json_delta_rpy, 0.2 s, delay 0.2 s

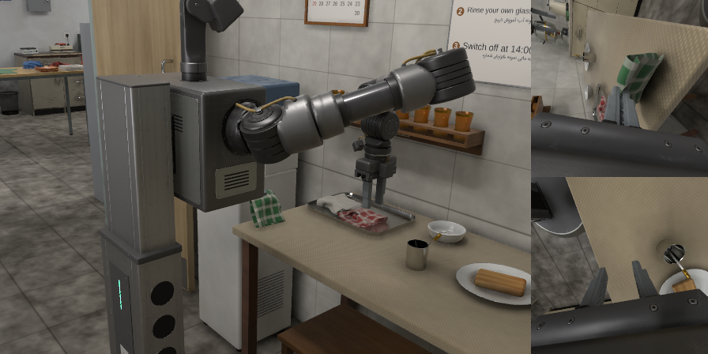R 414 -284 212, 0 0 -100, 100 -1 0, 40. L 428 189 96, 10 -90 -42, -4 42 -91, 2. Base. Camera -636 -1086 689, 61 73 -31, 77 -64 2

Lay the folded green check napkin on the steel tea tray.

{"left": {"position": {"x": 7.0, "y": -9.7, "z": 9.0}, "rotation": {"roll": 1.1, "pitch": -0.1, "yaw": 2.1}, "grip": 0.00}}
